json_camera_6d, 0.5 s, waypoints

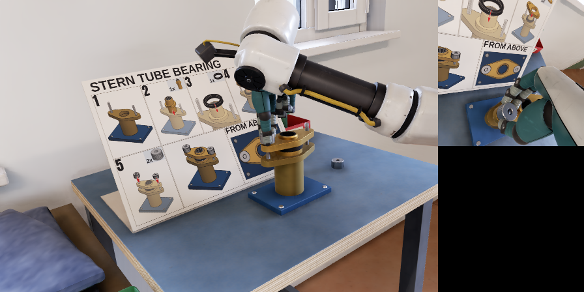R 90 -22 726, 9 93 34, 13 -35 93, 19, tips 15 28 125, 24 62 126, 6 63 125, -10 43 56, -22 42 51. Base. Camera 383, -9 -93 -34
{"arm": {"position": [0.090, -0.022, 0.726], "rotation": [-0.988, 0.034, 0.153, 0.131, -0.353, 0.926], "gripper": 0.019, "thumb": [0.015, 0.028, 0.125], "index": [0.024, 0.062, 0.126], "middle": [0.006, 0.063, 0.125], "ring": [-0.010, 0.043, 0.056], "little": [-0.022, 0.042, 0.051]}, "base": [0.000, 0.000, 0.000]}

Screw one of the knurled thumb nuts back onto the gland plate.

{"arm": {"position": [0.089, -0.022, 0.727], "rotation": [-0.976, 0.009, 0.216, 0.198, -0.361, 0.911], "gripper": 0.025, "thumb": [0.014, 0.024, 0.125], "index": [0.024, 0.065, 0.126], "middle": [0.006, 0.066, 0.125], "ring": [-0.010, 0.043, 0.056], "little": [-0.021, 0.041, 0.051]}, "base": [0.000, 0.000, 0.000]}
